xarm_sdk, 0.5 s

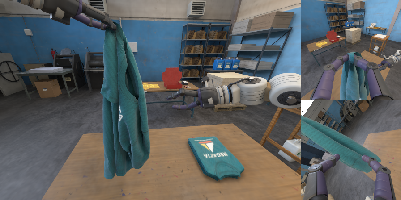R 466 -193 620, 50 81 -31, 38 -52 -76, 56, tips 0 -37 146, 0 36 147. L 510 9 867, 62 -74 -24, -77 -64 0, 0, tips 0 6 147, 0 -9 148. Base. Head -13 24. Camera 106 -22 805, 89 -20 -41, -22 -98 0
right.set_servo_cartesian([466.3, -193.4, 620.3, -111.9, -34.5, -18.7])
right.set_gripper_position(379)
right.move_thumb(0.0, -36.7, 146.1)
right.move_index(0.0, 36.2, 146.5)
left.set_servo_cartesian([509.8, 9.0, 867.2, 179.4, -76.1, -49.3])
left.set_gripper_position(0)
left.move_thumb(0.0, 6.4, 147.3)
left.move_index(0.0, -9.3, 147.7)
base.move(0.0, 0.0, 0.0)
head.move(-12.7, 23.9)

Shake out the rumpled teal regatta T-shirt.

right.set_servo_cartesian([477.3, -198.7, 600.3, -118.9, -51.1, -4.3])
right.set_gripper_position(380)
right.move_index(0.0, 36.1, 146.6)
left.set_servo_cartesian([509.6, 8.9, 867.5, 179.3, -76.2, -49.3])
left.move_thumb(0.0, -21.4, 130.4)
left.move_index(0.0, 29.1, 122.2)
head.move(-12.7, 24.0)
